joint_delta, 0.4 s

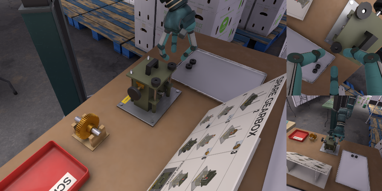R joints 55 13 101 8 -75 168, 340 -350 201, 0 0 -100, -73 68 0, 46, tips 0 -31 152, 27 16 152, -27 15 152. Torso joints 805. Base. Camera 120 -893 571, 14 69 -70, 98 -19 1

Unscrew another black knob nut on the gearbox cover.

R513505490495503502499t500500500i500500500m500500500 B500500500
